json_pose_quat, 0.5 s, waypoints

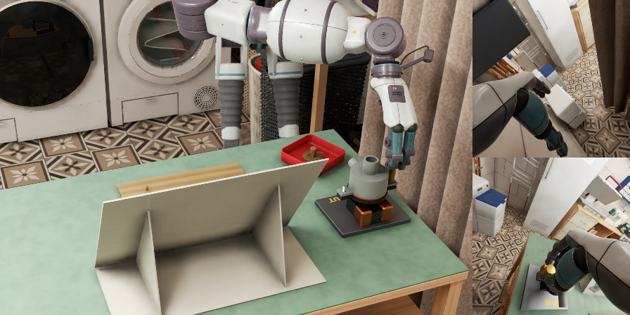R 850 156 141, 0 -1 -100, 100 -5 0, 19, tips 19 37 153, 34 78 155, 9 76 154. L 572 776 198, 0 0 -100, -100 0 0, 119, tips 21 13 152, 30 -130 154, 6 -130 154. Camera 2231 -367 1035, -84 11 -53, 12 99 2
{"right": {"position": [0.850, 0.156, 0.141], "rotation": [0.001, 0.725, 0.688, -0.004], "gripper": 0.019, "thumb": [0.019, 0.037, 0.153], "index": [0.034, 0.078, 0.155], "middle": [0.009, 0.076, 0.154]}, "left": {"position": [0.572, 0.776, 0.198], "rotation": [0.000, 0.707, -0.707, 0.001], "gripper": 0.119, "thumb": [0.021, 0.013, 0.152], "index": [0.030, -0.130, 0.154], "middle": [0.006, -0.130, 0.154]}}

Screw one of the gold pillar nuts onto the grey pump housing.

{"right": {"position": [0.850, 0.157, 0.145], "rotation": [-0.001, 0.387, 0.922, 0.001], "gripper": 0.027, "thumb": [0.020, 0.034, 0.153], "index": [0.034, 0.083, 0.155], "middle": [0.009, 0.080, 0.154]}, "left": {"position": [0.572, 0.776, 0.199], "rotation": [0.000, 0.707, -0.707, 0.000]}}
